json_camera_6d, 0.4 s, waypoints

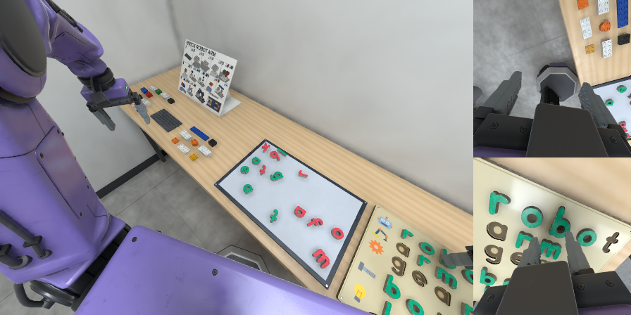R 646 304 458, 1 58 81, 98 14 -11, 41. L -337 -112 495, 0 59 81, 96 -23 17, 94. Base. Camera 603, 0 -59 -81
{"right": {"position": [0.646, 0.304, 0.458], "rotation": [0.176, -0.799, 0.574, 0.984, 0.138, -0.109], "gripper": 0.041}, "left": {"position": [-0.337, -0.112, 0.495], "rotation": [-0.287, -0.776, 0.561, 0.958, -0.233, 0.169], "gripper": 0.094}, "base": [0.000, 0.000, 0.000]}

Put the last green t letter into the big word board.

{"right": {"position": [0.529, 0.257, 0.490], "rotation": [-0.451, -0.725, 0.521, 0.893, -0.364, 0.265], "gripper": 0.034}, "left": {"position": [-0.337, -0.112, 0.495], "rotation": [-0.287, -0.776, 0.562, 0.958, -0.233, 0.169], "gripper": 0.094}, "base": [0.000, 0.000, 0.000]}
